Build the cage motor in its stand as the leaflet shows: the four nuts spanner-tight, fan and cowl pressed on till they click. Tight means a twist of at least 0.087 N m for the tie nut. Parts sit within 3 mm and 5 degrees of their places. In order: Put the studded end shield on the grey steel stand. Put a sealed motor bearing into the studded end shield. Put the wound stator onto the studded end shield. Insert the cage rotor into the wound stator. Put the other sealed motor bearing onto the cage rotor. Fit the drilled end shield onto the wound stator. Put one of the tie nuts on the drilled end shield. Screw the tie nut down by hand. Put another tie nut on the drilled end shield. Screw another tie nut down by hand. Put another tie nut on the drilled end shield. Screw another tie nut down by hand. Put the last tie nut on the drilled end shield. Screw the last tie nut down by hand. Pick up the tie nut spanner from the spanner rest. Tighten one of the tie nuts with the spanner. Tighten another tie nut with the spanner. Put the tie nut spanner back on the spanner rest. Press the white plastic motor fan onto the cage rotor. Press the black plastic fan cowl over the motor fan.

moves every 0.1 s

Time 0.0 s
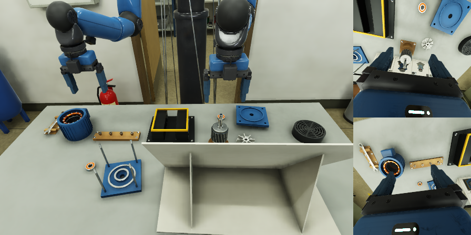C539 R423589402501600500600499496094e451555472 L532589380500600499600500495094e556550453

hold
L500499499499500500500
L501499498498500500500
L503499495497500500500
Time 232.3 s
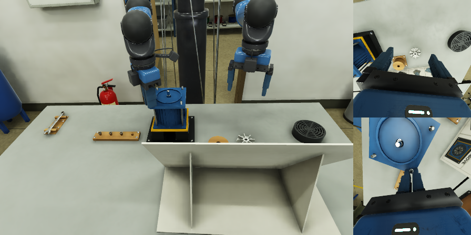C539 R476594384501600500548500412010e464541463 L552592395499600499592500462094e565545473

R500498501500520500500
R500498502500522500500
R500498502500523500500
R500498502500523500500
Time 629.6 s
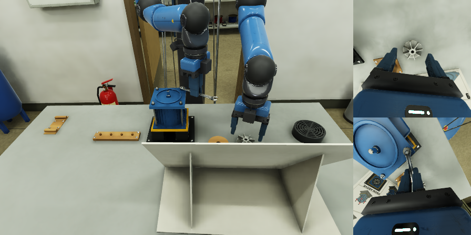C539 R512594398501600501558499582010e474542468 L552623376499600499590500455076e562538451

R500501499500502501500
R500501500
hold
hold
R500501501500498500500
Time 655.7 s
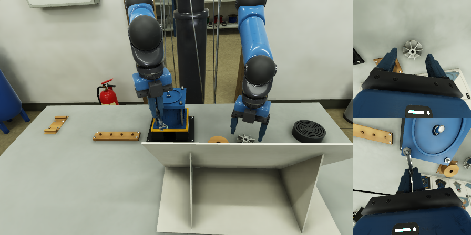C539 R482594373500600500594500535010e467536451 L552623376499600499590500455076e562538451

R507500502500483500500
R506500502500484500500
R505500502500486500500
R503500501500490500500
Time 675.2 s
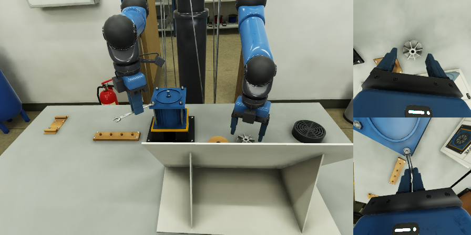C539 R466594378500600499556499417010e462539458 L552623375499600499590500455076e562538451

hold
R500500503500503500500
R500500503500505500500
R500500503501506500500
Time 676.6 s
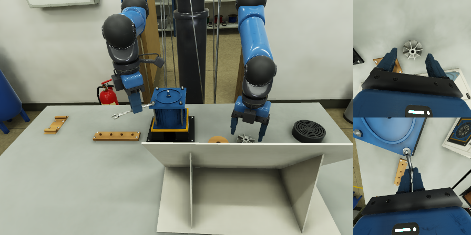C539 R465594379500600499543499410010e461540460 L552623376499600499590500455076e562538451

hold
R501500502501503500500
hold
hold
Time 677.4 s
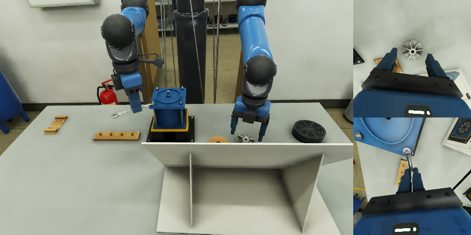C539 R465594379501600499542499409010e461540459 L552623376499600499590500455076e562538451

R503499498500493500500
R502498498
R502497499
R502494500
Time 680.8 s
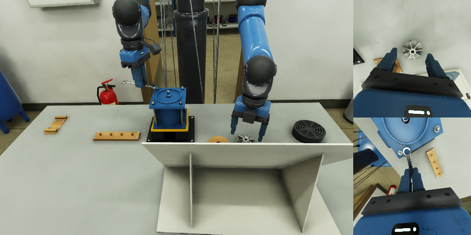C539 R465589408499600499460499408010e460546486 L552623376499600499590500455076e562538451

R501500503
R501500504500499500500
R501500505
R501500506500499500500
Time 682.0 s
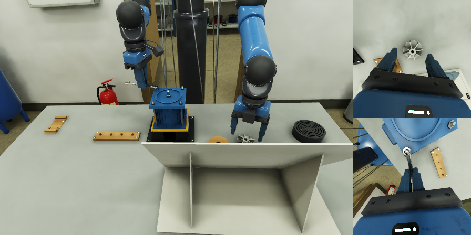C539 R466593412499600499463499407010e460547491 L552623376499600499590500455076e562538451

R501500500
hold
hold
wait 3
R499501500
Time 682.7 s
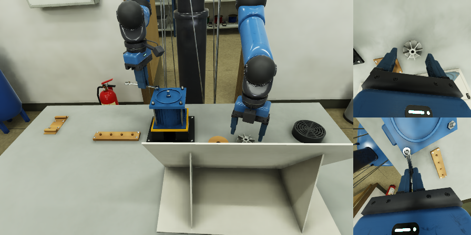C539 R467593412500600499462499407010e460547491 L552623376499600499590500455076e562538451

R499502500
hold
R500502500
R500502500
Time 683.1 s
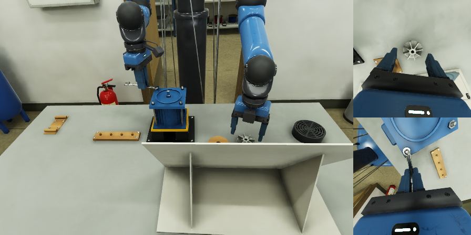C539 R466593412500600499463499407010e460547491 L552623376499600499590500455076e562538451

hold
hold
R500500501
hold
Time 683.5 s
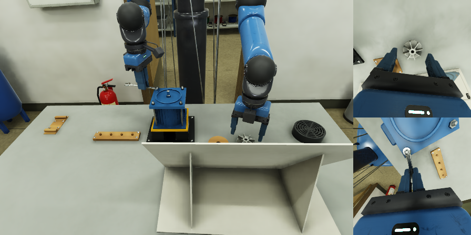C539 R466594412500600499462499407010e460547491 L552623376499600499590500455076e562538451

R500500500
hold
R500500500
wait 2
R501500501500503500500
R502501503500507500500
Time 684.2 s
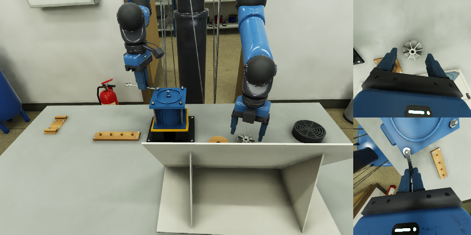C539 R466594412500600499462499408010e460547491 L552623376499600499590500455076e562538451

R502501505500510500500
R503500506500513500500
R503500505500512500500
R502500503501508500500
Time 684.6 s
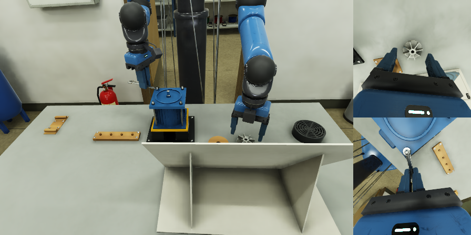C539 R467594414499600499447499415010e459547494 L552623376499600499590500455076e562538451

R501500502501504500500
R500500501500501500500
hold
hold
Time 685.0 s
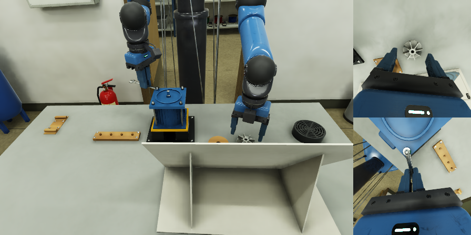C539 R468594415500600499443499418010e459547494 L552623376499600499590500455076e562538451

R501500501500503500500
R502500502500507500500
R504500504500511500500
R505500505500515500500
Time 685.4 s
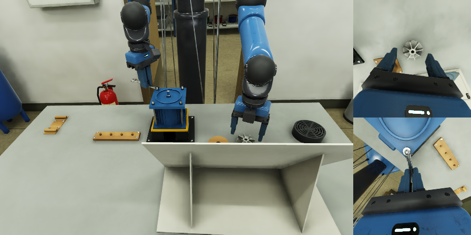C539 R469594416500600499435499424010e459547495 L552623376499600499590500455076e562538451

R505500505500516500500
R505500505500516500500
R506499505501516500500
R506499504501515500500
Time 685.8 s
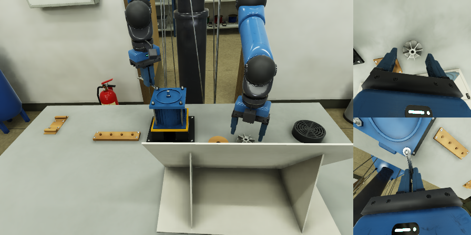C539 R471594418499600499420499440010e459547497 L552623376499600499590500455076e562538451

R505499503500512499500
R504499501500508499500
R502499500500504500500
hold
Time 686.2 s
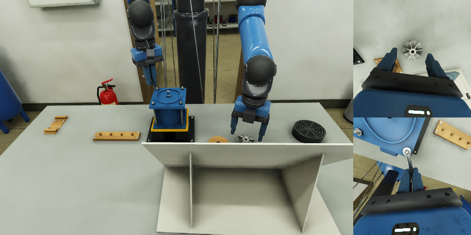C539 R473594419499600500411500454010e459547497 L552623376499600499590500455076e562538451

hold
R500500499500498500500
R499500499500496500500
R499500499499496500500
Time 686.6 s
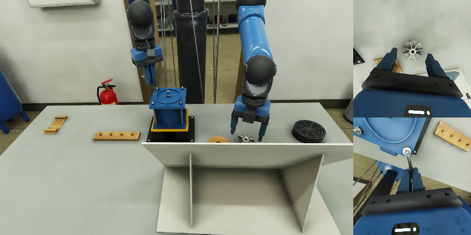C539 R472594419499600500412499452010e459547497 L552623376499600499590500455076e562538451

R499499499499496500500
R499498499500497500500
R500496499
R500494500
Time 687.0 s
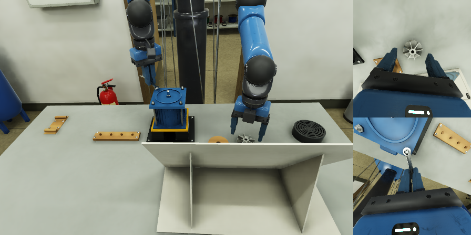C539 R472593419499600500414499448010e459547497 L552623376499600499590500455076e562538451

R500493500
R499496499500497500500
R498499498500493500500
R496500498500489500500
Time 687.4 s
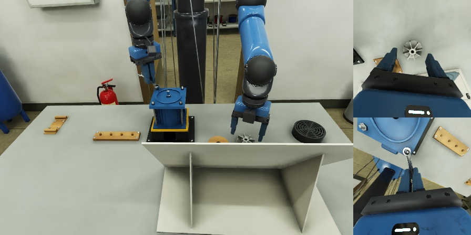C539 R472592418499600500417499444010e459547496 L552623376499600499590500455076e562538451

R494500496500486500500
R494501495500485500500
R495501495500485500500
R495501495500485500500
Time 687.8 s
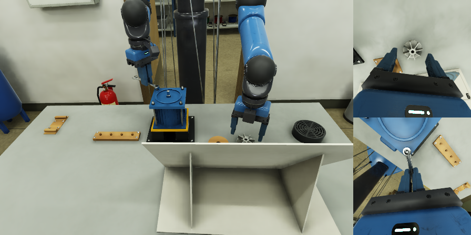C539 R469592416500600499434499425010e459547495 L552623376499600499590500455076e562538451

R495500496500485500500
R496500495500485500500
R496500494500485500500
R495500494500485500500
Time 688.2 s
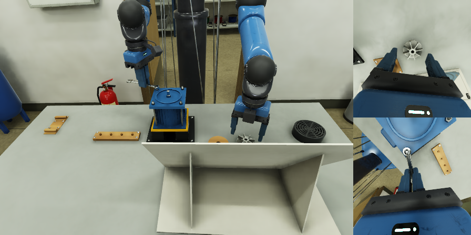C539 R467592413500600499453500412010e460547492 L552623376499600499590500455076e562538451

R496500494500485501500
R497500493500485501500
R498499493500485500500
R499499493500485500500
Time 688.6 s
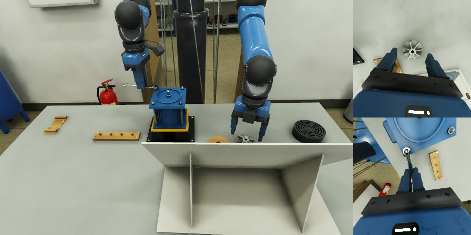C539 R466592410500600500475499403010e460547489 L552623376499600499590500455076e562538451

R499500493500485500500
R499500493500485500500
R499499494500485500500
R499499495500488500500
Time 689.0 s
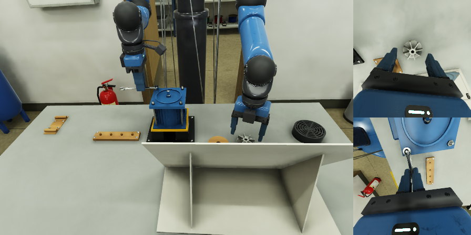C539 R465592407500600500498500400010e460546486 L552623376499600499590500455076e562538451

R500500496500492500500
R500500498500496500500
hold
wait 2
R501500501
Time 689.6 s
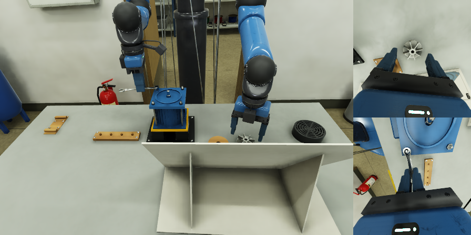C539 R465593406500600500503500400010e460546485 L552623376499600499590500455076e562538451

R500501501
hold
R500501501
R501501501
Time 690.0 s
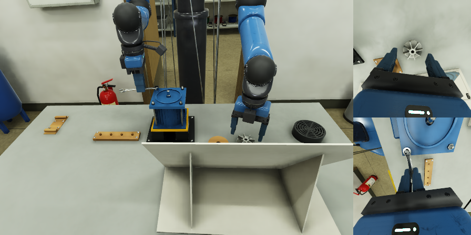C539 R465593407500600500503500400010e460546486 L552623376499600499590500455076e562538451

R501501501
hold
R500501501
hold
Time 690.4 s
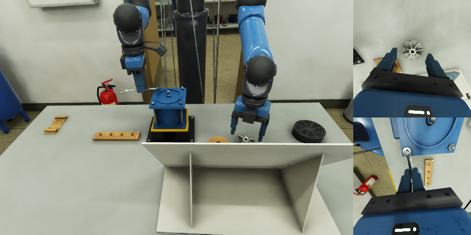C539 R465594407500600499503499400010e460546486 L552623376499600499590500455076e562538451

hold
R500500500500499500500
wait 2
R500500501
hold
R500501501
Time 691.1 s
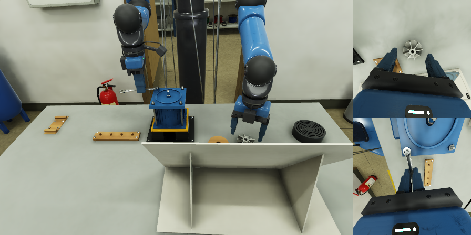C539 R465594407500600499503499400010e460546486 L552623376499600499590500455076e562538451

hold
hold
R501500501
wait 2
R501500502500503500500
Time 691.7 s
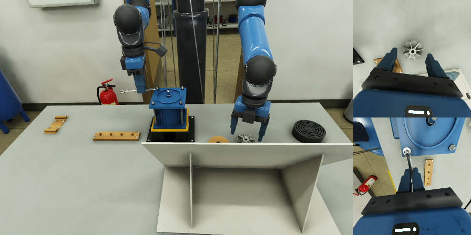C539 R465594407500600499503499400010e460546486 L552623376499600499590500455076e562538451

R501500504500507500500
R501500506500510500500
R501500507500513500500
R502500508500515500500
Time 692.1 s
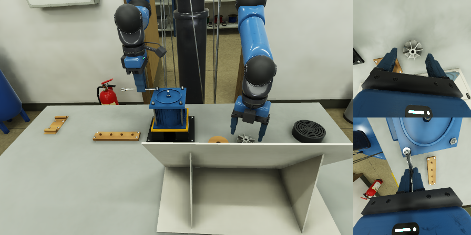C539 R466594408500600499491499400010e460547488 L552623376499600499590500455076e562538451

R503499508501514500500
R503500506501511500500
R502500505500508500500
R502500503500504500500
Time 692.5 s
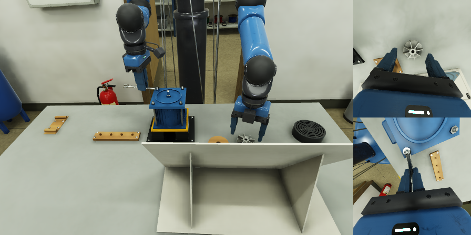C539 R466594411500600499471499404010e460547491 L552623376499600499590500455076e562538451

hold
hold
R502500502500502499500
R502500503500505499500
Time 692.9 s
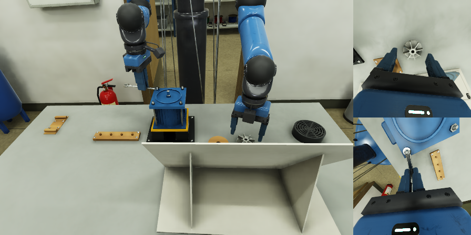C539 R466594412500600499467499406010e460547491 L552623376499600499590500455076e562538451

R502500504500507500500
R503500505500509500500
R503501505501508500500
R502501504501506500500
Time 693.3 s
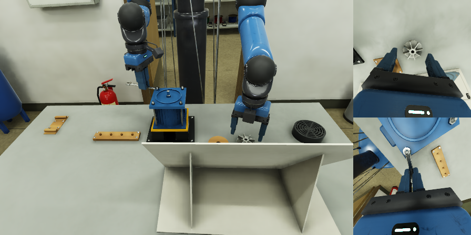C539 R467594413500600499455499410010e460547492 L552623376499600499590500455076e562538451

hold
hold
hold
R501500502501502500500
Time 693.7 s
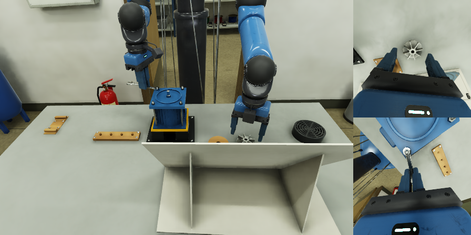C539 R467594413500600499453499412010e459547493 L552623376499600499590500455076e562538451

R502500503501505500500
R503500504500508500500
R503500505500509500500
R503500504500508500500
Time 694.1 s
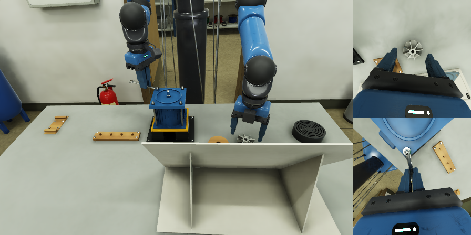C539 R468594415500600499443499418010e459547494 L552623376499600499590500455076e562538451

R502500503500506500500
hold
hold
R502500501501502500500
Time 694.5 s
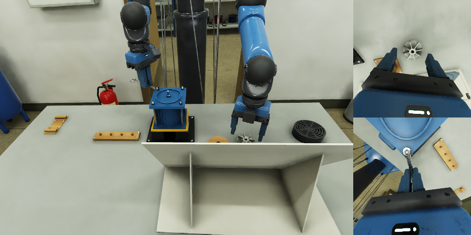C539 R468594415500600499438499421010e459547495 L552623376499600499590500455076e562538451

R502500503501505500500
R503500504500508500500
R504500504500510500500
R504500504500508500500
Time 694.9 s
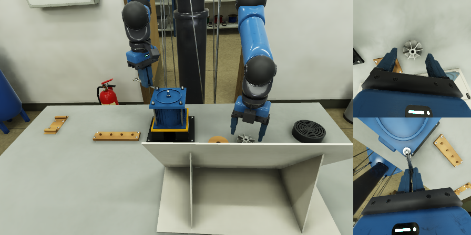C539 R469594417500600499430499429010e459547496 L552623376499600499590500455076e562538451

R503500503500506500500
hold
hold
R502500501501502500500
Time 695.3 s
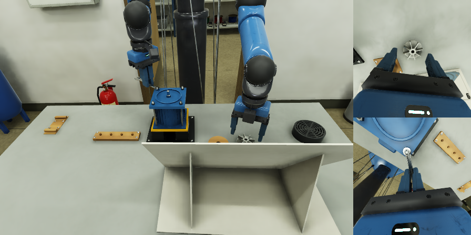C539 R470594417499600499426499433010e459547496 L552623376499600499590500455076e562538451

R503500502501505500500
R504500503500508500500
R504501503500510500500
R504501502500508499500
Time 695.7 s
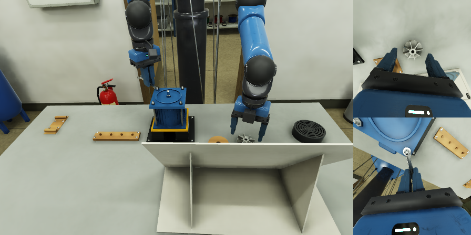C539 R471594418499600499418499442010e459547497 L552623376499600499590500455076e562538451

R503501502500506500500
hold
hold
hold
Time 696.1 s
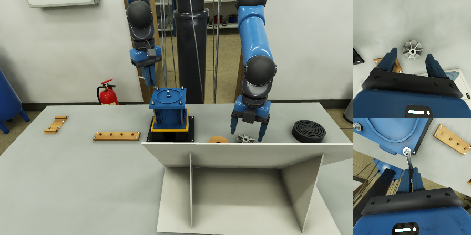C539 R472594419499600499415499447010e459547497 L552623376499600499590500455076e562538451

R502501501501503500500
R503501502501506500500
R504501502500508499500
R504500502500509499500
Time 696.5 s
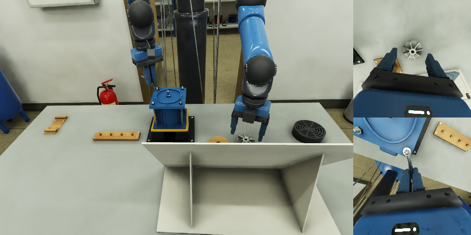C539 R473594419499600499412499453010e459547497 L552623376499600499590500455076e562538451

R504500502500509500500
R503500501500507500500
R502500500500504500500
hold
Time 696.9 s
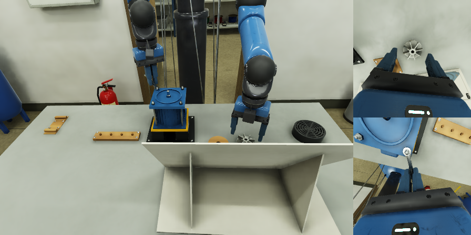C539 R474594420499600500408499462010e459547498 L552623376499600499590500455076e562538451

hold
R499501499500498500500
R498501499500495500500
R498501499500494500500
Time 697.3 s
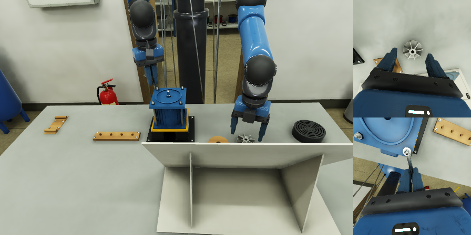C539 R473594419499600499409499459010e459547498 L552623376499600499590500455076e562538451

R498500499500495500500
R499499500
R500498500
R500495501500499500500
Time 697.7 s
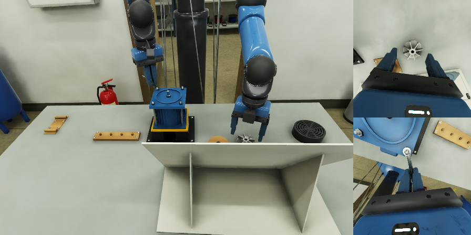C539 R473594419499600500411499455010e459547497 L552623376499600499590500455076e562538451

R500493501
R499495500500496500500
R497498498500492500500
R495500497500488500500
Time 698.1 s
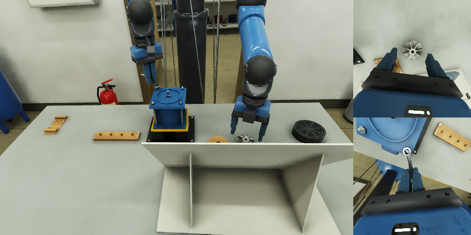C539 R472592419500600499414499449010e459547497 L552623376499600499590500455076e562538451

R494501495500485500500
R493500495500484500500
R493500495500483500500
R495500495500483500500
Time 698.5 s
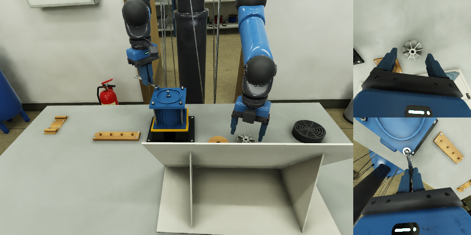C539 R470592417500600499427499432010e459547495 L552623376499600499590500455076e562538451

R496500494500484501500
R495500494500483501500
R495499494500483500500
R496499494500484500500
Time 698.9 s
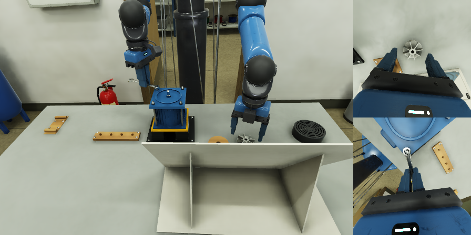C539 R468593414499600499447499415010e460547493 L552623376499600499590500455076e562538451

R497500494500483500500
R497500493500483500500
R497500492500483500500
R498500492500483500500
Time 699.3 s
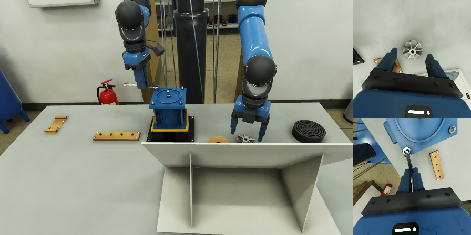C539 R466593411500600499474499404010e460547490 L552623376499600499590500455076e562538451

R499500493500484500500
R499499494500487500500
R499499496500491500500
R500500499500495500500
